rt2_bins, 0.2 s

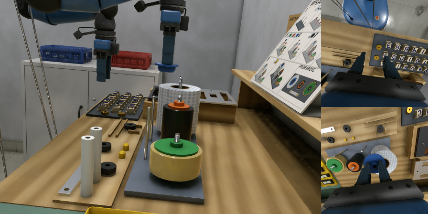R 495 -33 234, 0 0 -100, 0 100 0, 25. L 277 146 142, 0 0 -100, 0 100 0, 52. Base. Camera 525 -860 303, -5 97 -24, 99 7 8

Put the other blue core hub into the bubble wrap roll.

0 141 138 129 128 128 128 255 128 128 128 128 128 128 115 128 128 128
